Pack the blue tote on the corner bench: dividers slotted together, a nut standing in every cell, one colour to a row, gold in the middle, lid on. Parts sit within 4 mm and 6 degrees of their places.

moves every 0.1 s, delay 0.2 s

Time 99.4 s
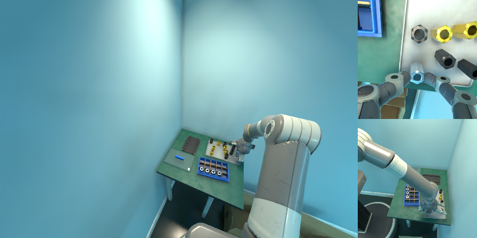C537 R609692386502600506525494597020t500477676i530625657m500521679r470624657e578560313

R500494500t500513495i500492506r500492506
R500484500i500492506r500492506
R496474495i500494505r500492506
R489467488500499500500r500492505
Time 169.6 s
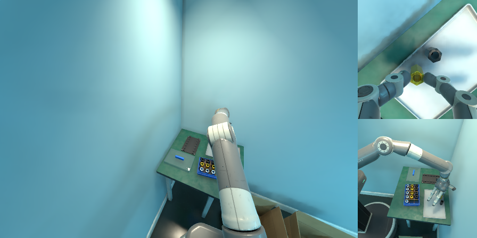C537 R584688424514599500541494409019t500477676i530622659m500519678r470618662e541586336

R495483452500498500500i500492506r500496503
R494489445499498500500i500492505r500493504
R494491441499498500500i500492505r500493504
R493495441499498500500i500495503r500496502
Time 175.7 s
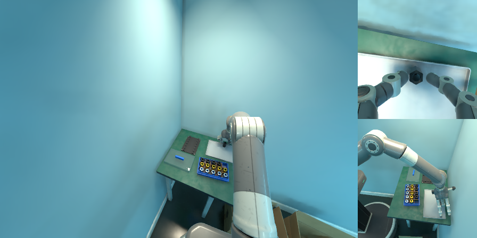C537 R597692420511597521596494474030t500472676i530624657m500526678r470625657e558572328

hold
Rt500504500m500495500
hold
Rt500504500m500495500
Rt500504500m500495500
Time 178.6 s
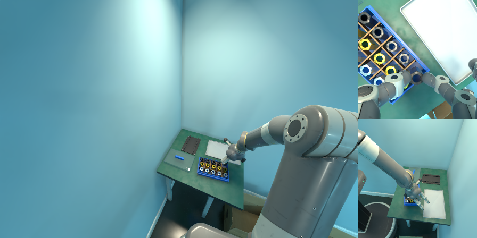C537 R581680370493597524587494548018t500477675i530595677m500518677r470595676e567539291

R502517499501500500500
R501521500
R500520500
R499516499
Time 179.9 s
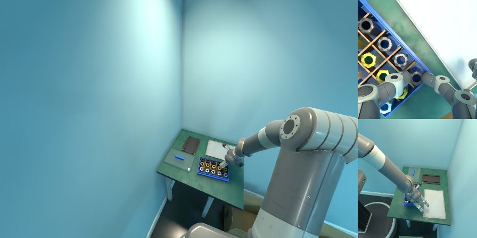C537 R581691370493597524587494548018t500477676i530594677m500519678r470595676e572544297

Rt500497499m500503499
Rt500497500
Rt500499500i500515492m500504500r500514492
Ri500517491r500519489
R499495500i500517490r500523486
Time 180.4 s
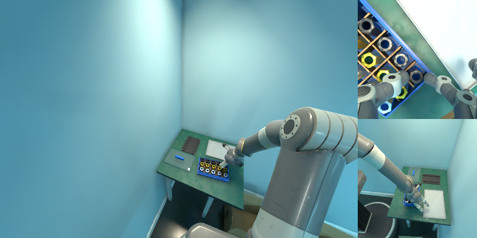C537 R581691370493597524587494548025t500473675i530594677m500522677r470595676e572544297

R497485500i500515489m500502500r500516488
R487479502499497499500i500513490r500510492
R469481507497492498500i500510492r500506495
R454487512496489497500
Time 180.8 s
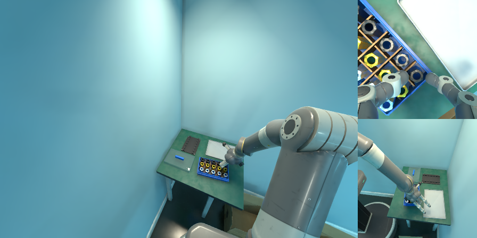C537 R581688370493597524587494548028t500473675i530614665m500525678r470618662e571543295

R444492513495487497500
R441494512495487497500i500501499
R438495512496487497500e473503510
R438497513496486497500
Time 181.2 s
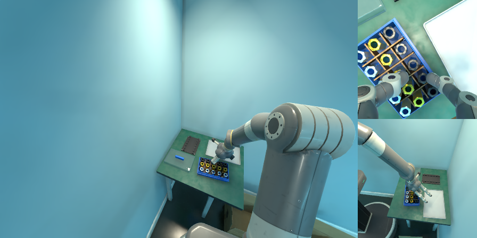C537 R562682374494598518579494561029t500473675i530624658m500526678r470625657e559540296

R439499513496486496500
R440502512497487496500
R442503510497487496500
R448504509498488497500
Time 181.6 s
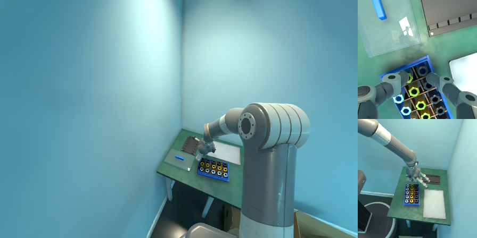C537 R535680379496599511564494577029t500473675i530624657m500526678r470624657e546543302

R454506508498490497500
R461507507498491497500
R468507507499493498500
R476507506500494499500
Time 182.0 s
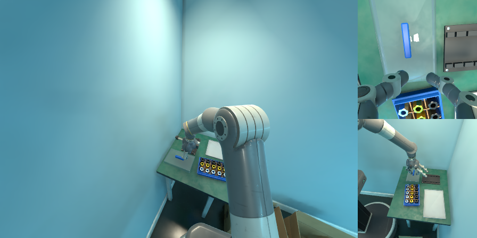C537 R512682383500600506549494587029t500473675i530624657m500526678r470624657e534548308

R483507503500496499500
R490506502500497499500
R496503501
hold
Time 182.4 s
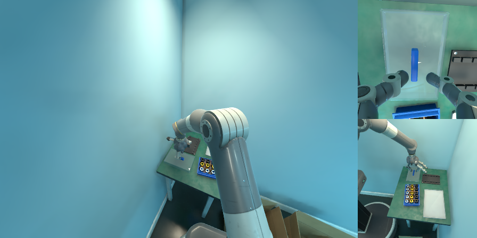C537 R500686385503600505540494591029t500473675i530624657m500526678r470624657e527553312

hold
hold
R500508499
R500515498500501501500
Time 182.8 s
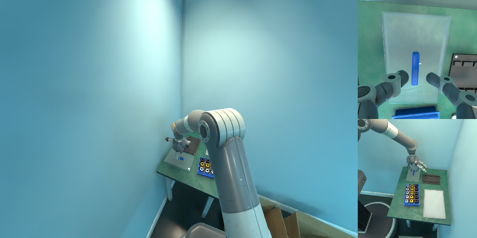C537 R499686386503600505539494592029t500473675i530624657m500526678r470624657e526554313

R500515499
R500511500
R500505500
hold
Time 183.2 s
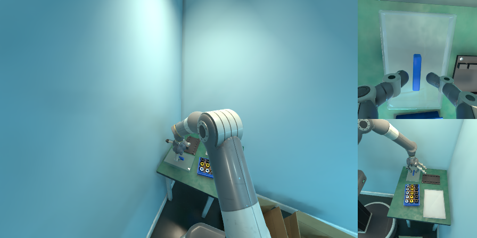C537 R499691385502600505540495592029t500473675i530624657m500526678r470624657e526556314

R500500500
hold
Rt500503500m500497500
Rt500504500m500496500
Rt500504500m500496500
Rt500504500m500496500
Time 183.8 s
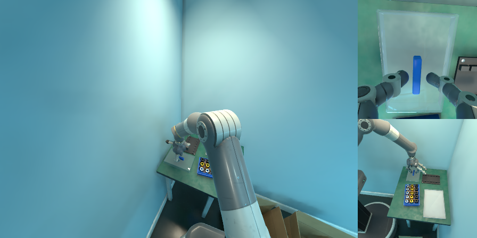C537 R499693385502600505540495592028t500473675i530624657m500525678r470624657e526557315

Rt500504500m500496500
Rt500504500m500496500
Rt500504500m500496500
Rt500504500m500496500
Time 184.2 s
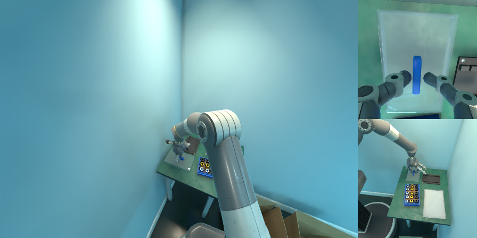C537 R499693385502600505540495592019t500478675i530624657m500520678r470624657e526557315

Rt500499500m500496500
Rm500496500
R501498500t500503499m500496499
R500490500t500511497i500495504m500486494r500496503
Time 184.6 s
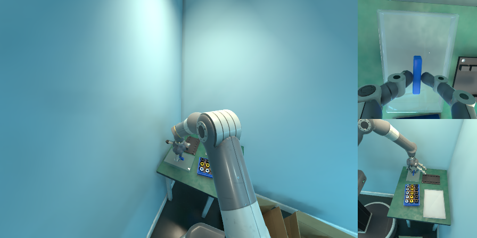C537 R499693385502600505540495592012t500481676i530624657m500516678r470624657e526557315

R501479500t500517493i500493506m500477488r500493506
R509469497500499500500t500518492i500492506m500473486r500493506
R520466493t500518492i500492506r500492506
R537471488500498500500i500492506r500492506
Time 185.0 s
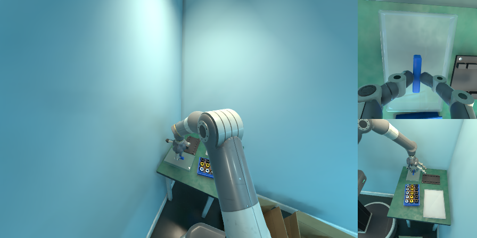C537 R500688385502600505540495592008t500482675i530621660m500514677r470621660e527554313

R551479483499497500500i500492505r500492506
R558487481499496500500i500492505r500492505
R559492482500496500500i500492505r500492505
R556496482499497500500i500492505
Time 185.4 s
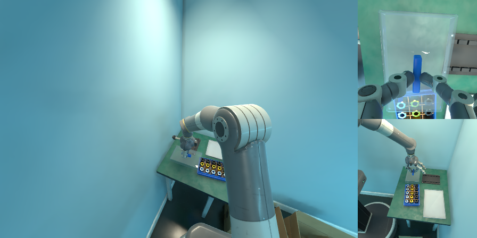C537 R515676380502600505537494593007t500483675i530611668m500514677r470612667e536544304

R553499482499497499500i500492505r500494503
R548502483499498499500i500493504
R542504485499498500500r500495502
R535505488500498500500i500498501r500495502
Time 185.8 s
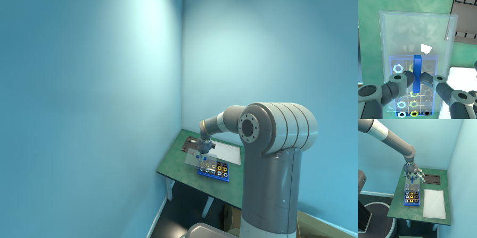C537 R540674372502600505531494595007t500483675i530601674m500514677r470603672e546539296

R528507490i500499500r500495502
R519508493499499499500
R513507496
R506504498500499500500i500498501
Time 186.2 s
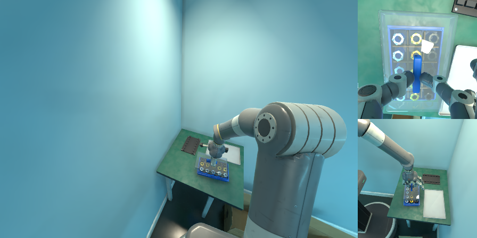C537 R556677366501600505529494596007t500483675i530597676m500514677r470597675e553538294

hold
hold
hold
R501500500
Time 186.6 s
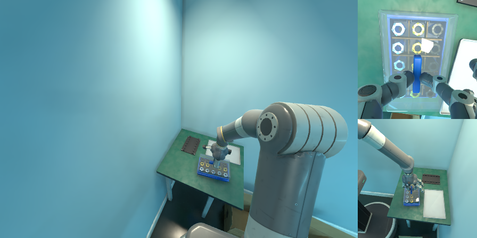C537 R559679365502600505527495596007t500483675i530595676m500514677r470595676e554538295

hold
R501501500
R501503500500500501500
R501505500
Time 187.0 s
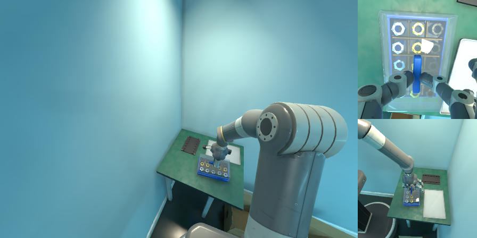C537 R559679365502600505527495596007t500483675i530594677m500514677r470595676e554538295

R500505500
R499505500
R499505500
R500505500
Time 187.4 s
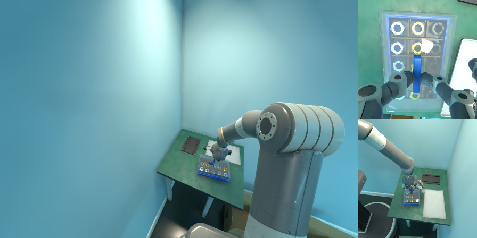C537 R560681365501600505527495596007t500483675i530594677m500514677r470595676e555539296

R500504500
R500504500
R500505500
R500505499
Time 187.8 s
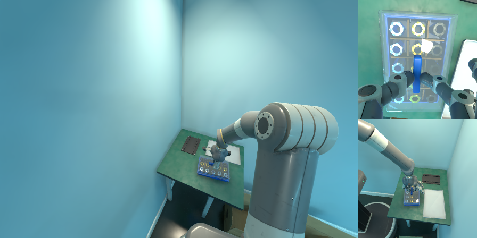C537 R559683365501600505527495596007t500483675i530594677m500514677r470595676e555540298

R500504499
hold
R500500500
hold
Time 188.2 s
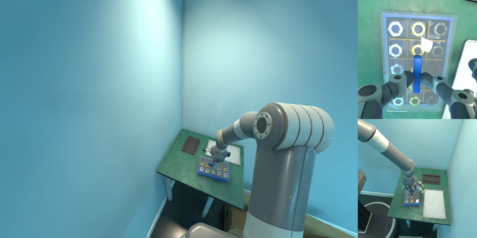C537 R559685366501600505527495596007t500483675i530594677m500514677r470595676e556541299

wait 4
Rt500516493m500475488
Rt500508497m500487495
Rt500499500m500500501
Rt500498500m500501500
Rt500497500m500502500
Rt500497500m500503499
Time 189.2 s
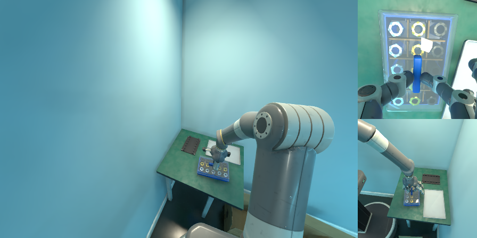C537 R559685366501600505527495596010t500482675i530594677m500515678r470595676e556541299

Rt500492500i500510495m500509500r500510495
Ri500517491m500509500r500519489
Ri500521487r500520488
Ri500518487r500518488
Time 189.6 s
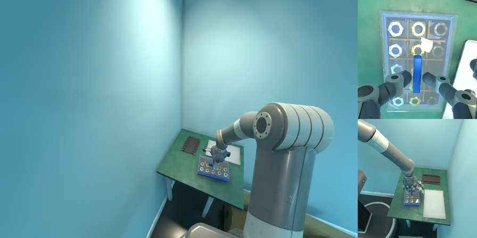C537 R559685365501600505527495596021t500476675i530600674m500521678r470600674e556541299

Rt500499501i500512490r500511492
R500494500i500508493r500507494
R500486500i500505496r500503497
R501477500r500505496
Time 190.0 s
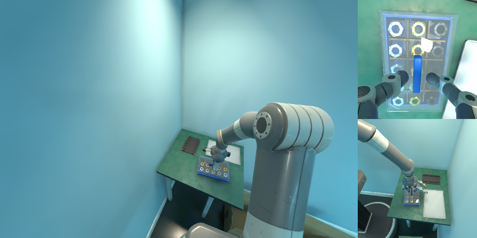C537 R559685365501600505527495596029t500473676i530620660m500526678r470622660e556541299

R501469500r500503497
R500467501r500504497
R499470501
R499475501r500501499
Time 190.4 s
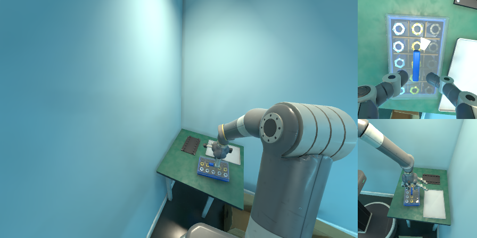C537 R560674365501600505527495596029t500472676i530624657m500526678r470623658e554537292

R500480501
R500487500r500501499
hold
Rr500503497
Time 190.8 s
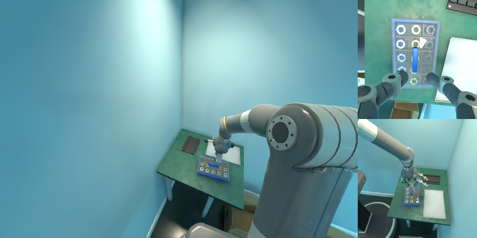C537 R559663366501600505527495596029t500472676i530624657m500526678r470623659e553534286

R500500500
hold
hold
hold
